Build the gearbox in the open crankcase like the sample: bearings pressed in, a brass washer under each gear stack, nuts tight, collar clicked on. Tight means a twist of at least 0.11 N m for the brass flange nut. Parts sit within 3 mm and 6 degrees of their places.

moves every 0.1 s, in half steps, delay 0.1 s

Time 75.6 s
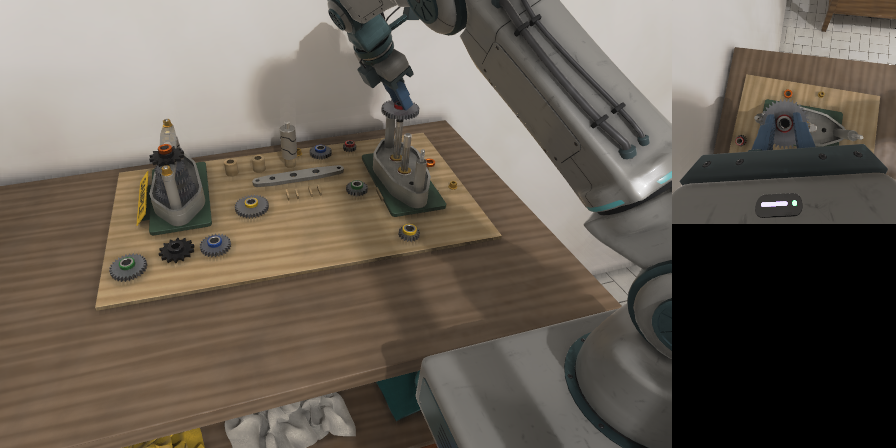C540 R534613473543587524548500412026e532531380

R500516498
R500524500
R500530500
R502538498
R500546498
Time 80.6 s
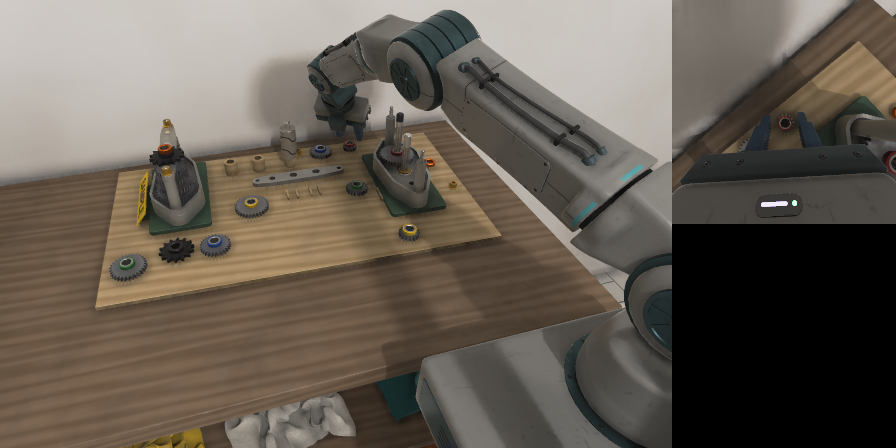C540 R508646499518587546593500464038e532562398

R502516500
R502512500
R500506500
hold
hold
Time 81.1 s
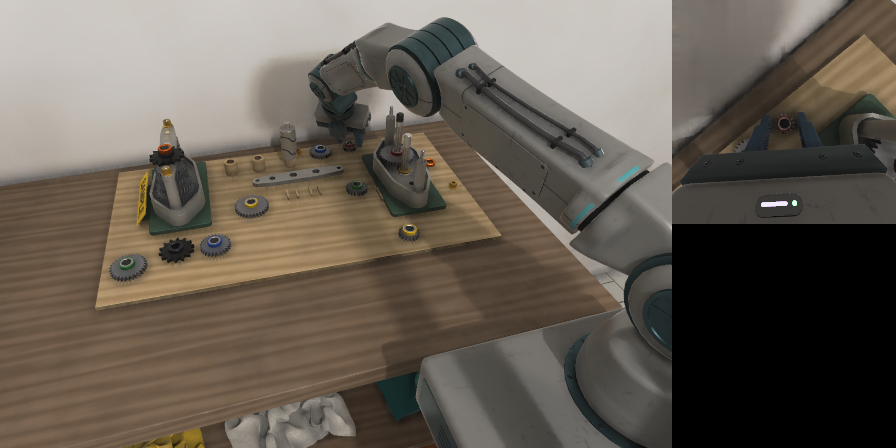C540 R508649499518587546593500464038e532563398

R500498500500500500463
hold
hold
hold
R500494500
R500466498
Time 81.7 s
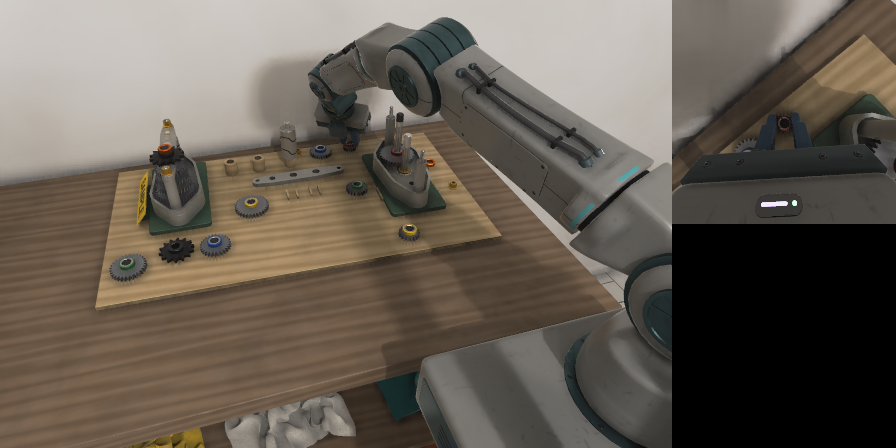C540 R508649499518587546593500464021e532563398

R501432494500502500500
R508402487500508500500e498434474
R517392477500514500500
R529394464500522500500
R540404452500530500500
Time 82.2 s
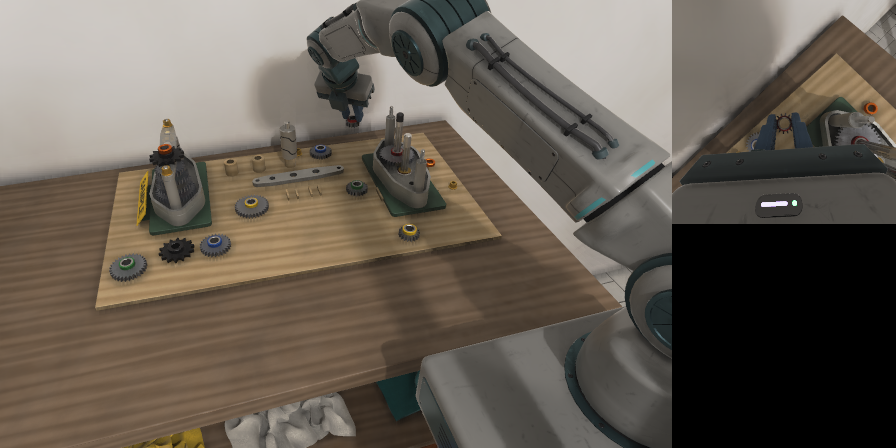C540 R511627494521587545590501456021e532546391

R547418443500536498500
R550434439500538498500
R551452434498540498500
R553466434498542500500
R553480434500542500500
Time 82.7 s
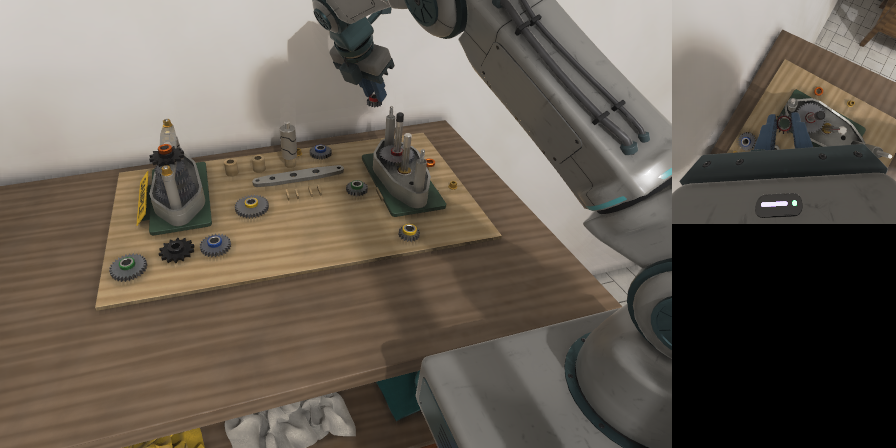C540 R524611478534587535571501429021e532530380

R553490434500540498500
R551504434498540498500e492480469
R548516439498538500500
R538532452500530500500
R526538468500520498500
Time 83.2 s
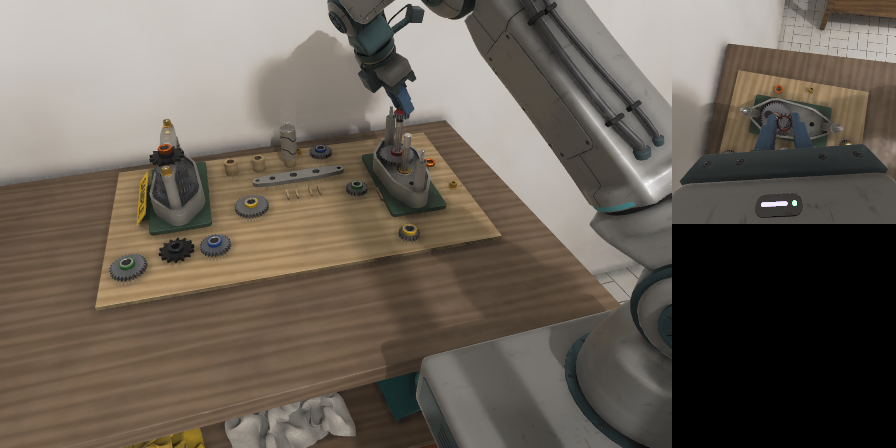C540 R535613463544587522545501410021e531525373

R512528484500510498500
hold
R502500500
hold
hold
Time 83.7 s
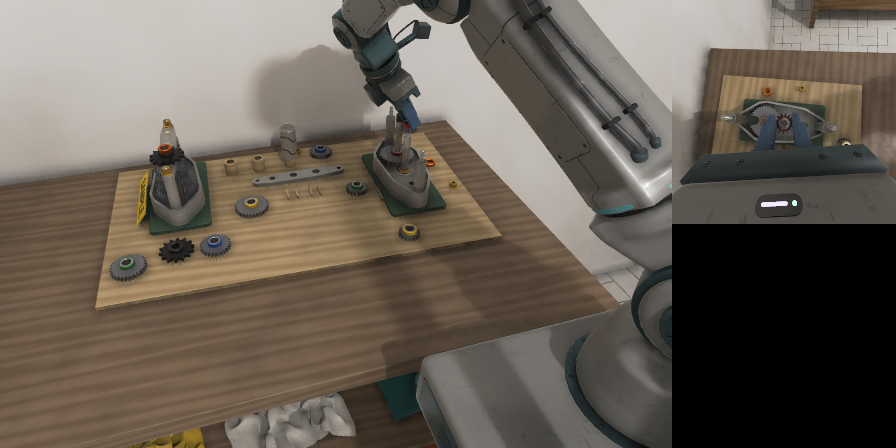C540 R537616461545587520540500409021e530526373

R500502500
R500506500
R500510500
R500514500
R502516500
R502520500
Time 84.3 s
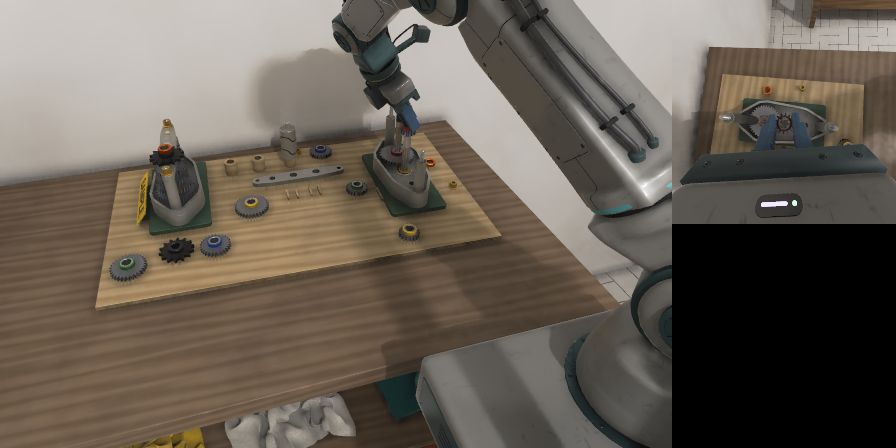C540 R537618461546587520541500409021e529527373

R500526500
R498534498
R500544498
R500552500
R500554502
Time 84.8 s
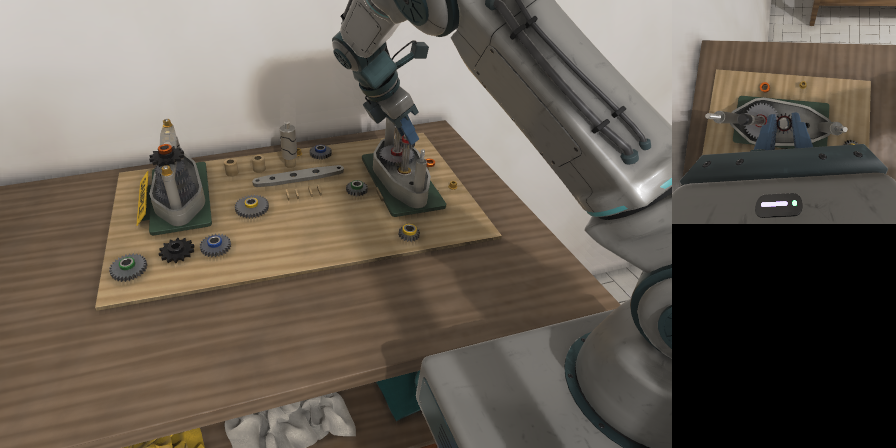C540 R537627461546587520541500409021e527532376

R500554502
R500544500e487526510
R502532500e489522506
R500522500
R500514500
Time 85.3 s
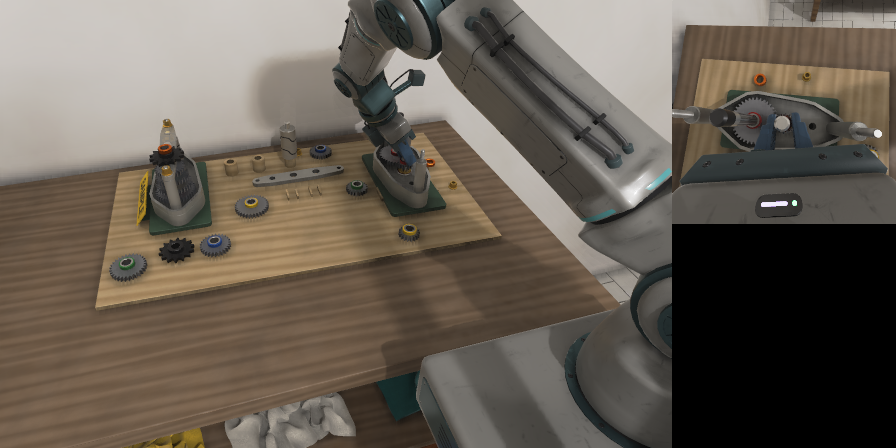C540 R537639461546587520541500409021e524538378

R500506500
hold
hold
R502504500500500500516
hold
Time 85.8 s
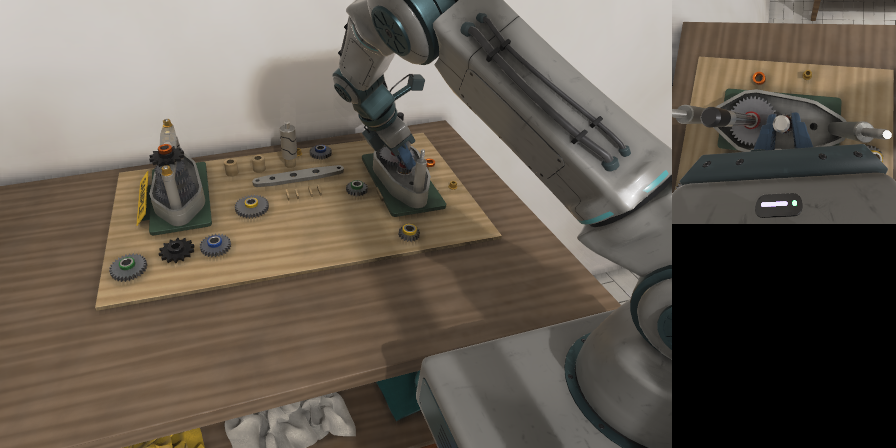C540 R537639461545587520541500409024e524538379

hold
R500500500
R500484500
R500452500
R502420500
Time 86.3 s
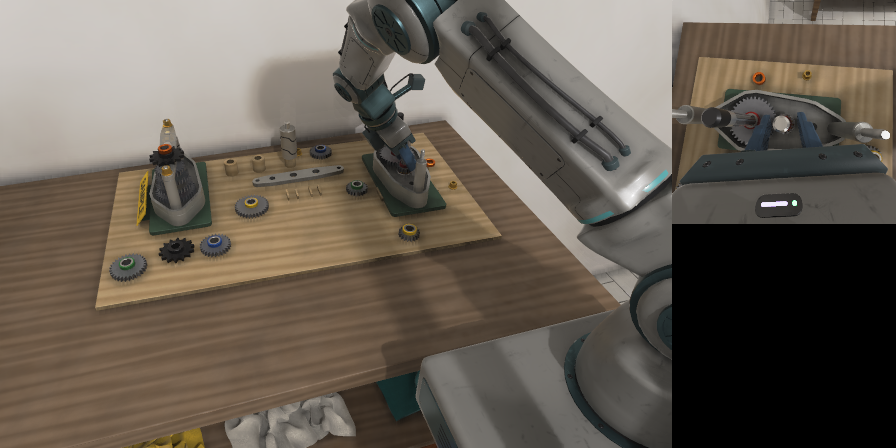C540 R537636461546587520541500409037e525536378

R502402498
R494410497498498500500
R481428497498496500500
R458456490498490500500
R427476482500482502500e482492470
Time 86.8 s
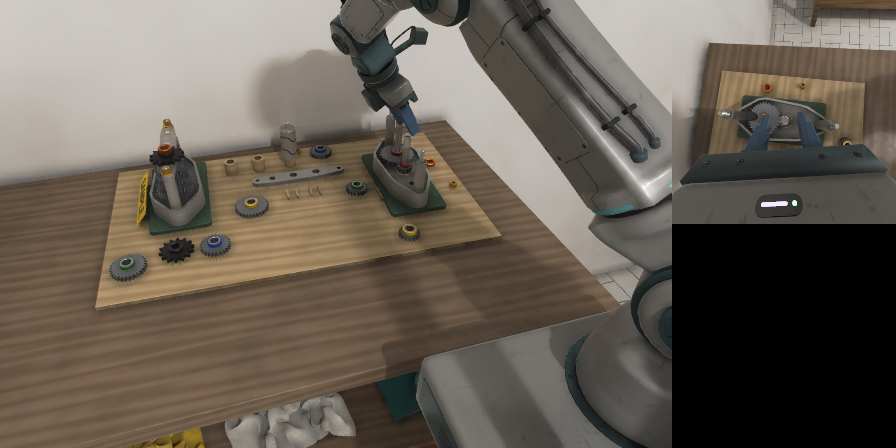C540 R533617460544587521544500410037e529526372

R404496475500476502500
R393508472498474502500
R393518472498472502500
R395522472498472502500
R395524472498472502500
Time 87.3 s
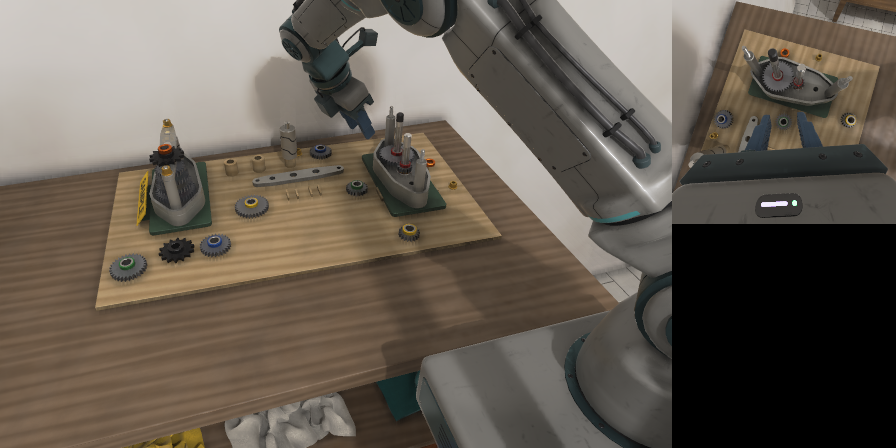C540 R508618454537588530563500422037e522528366

R395530474498472502500
R395534474498472502500e464536487
R395536474498474502500e464540489
R397540472498474502500e465544493
R402544475498474502500e467548496
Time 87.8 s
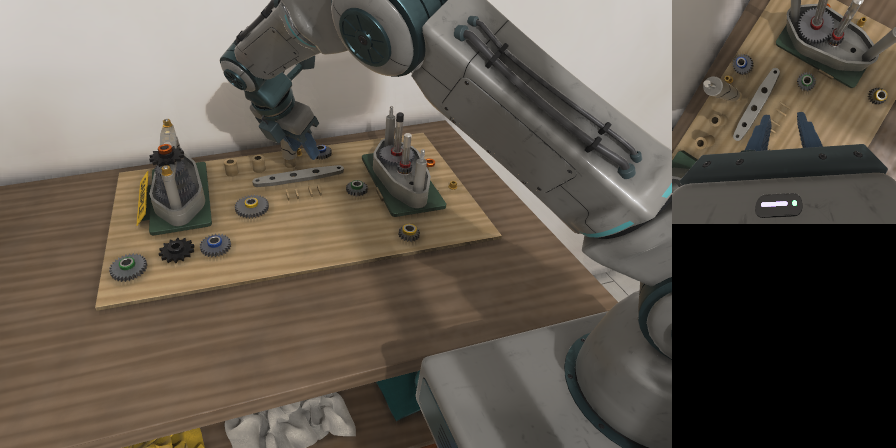C540 R481627447528589536579500439037e514537364

R406550475498474502500e467554498
R408558476498476502500e468562502
R423562481498480502500e472562504
R448558487498486502500e478552505
R473542494
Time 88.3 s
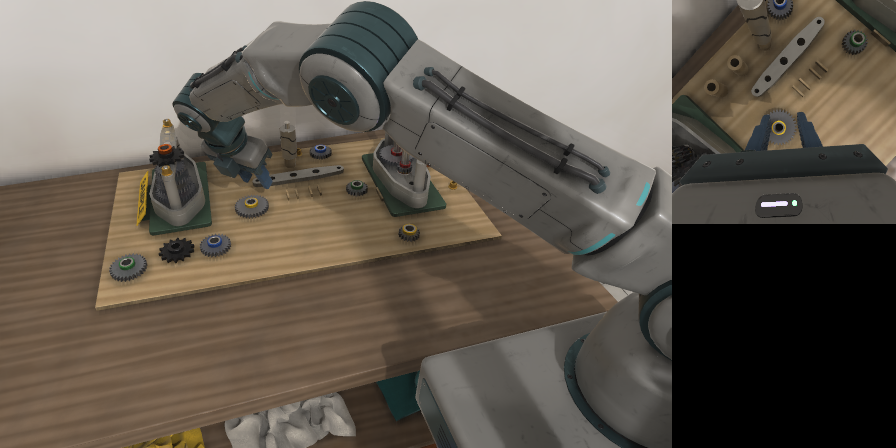C540 R460641442520590539589499455037e507552364

R490520497
hold
hold
hold
hold
R500508502
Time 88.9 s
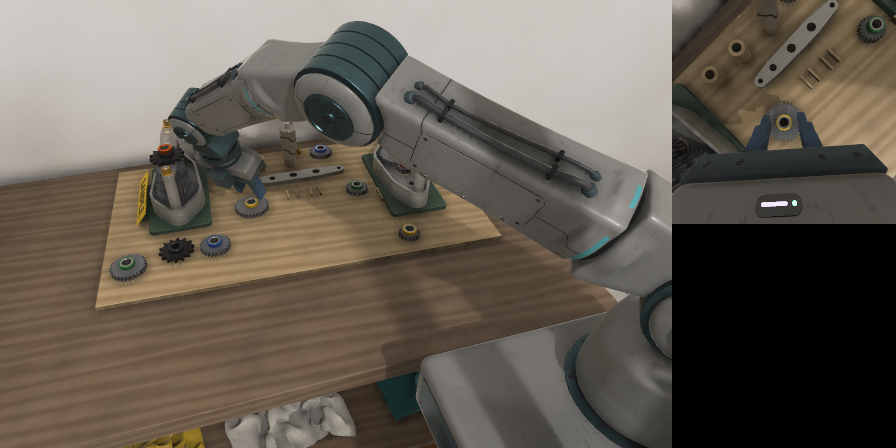C540 R459644442519590539590500456037e506554364

R500518502
R500524502
R500520500
R500516500
R500510500
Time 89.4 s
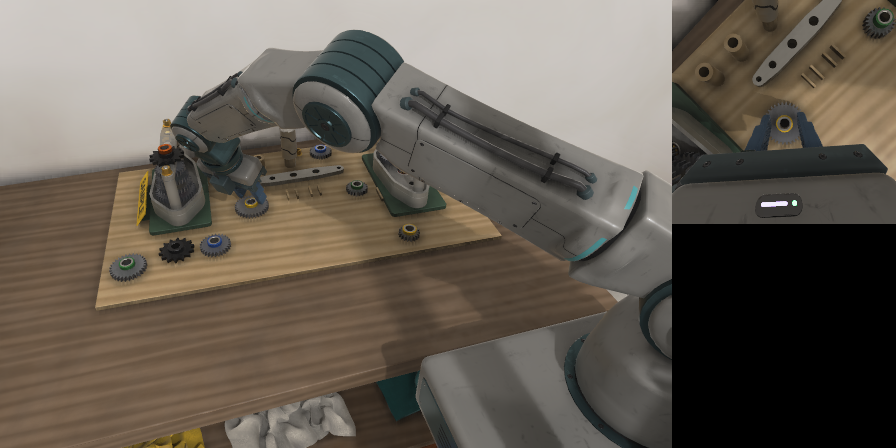C540 R459648442519590539590500456037e505557365

R500506500
hold
R500500500
hold
R500498500500500500463
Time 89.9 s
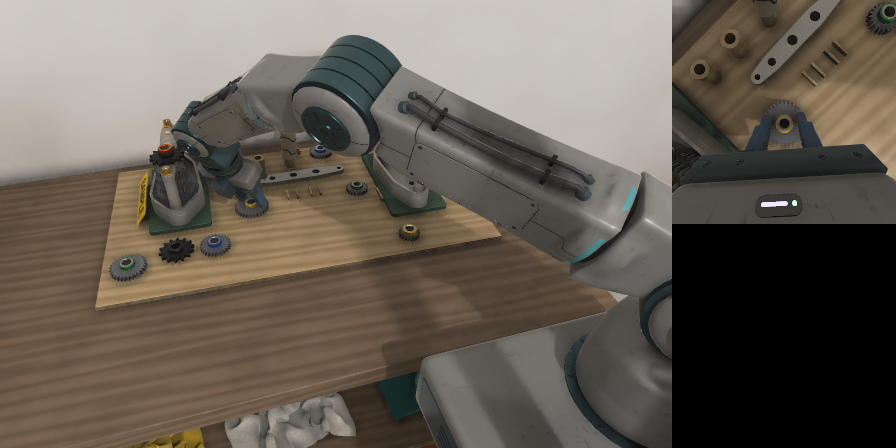C540 R459649442519590539590500456037e505558365

hold
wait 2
R502494502
R508470503500498500500
R517442508
R541422519500496500500
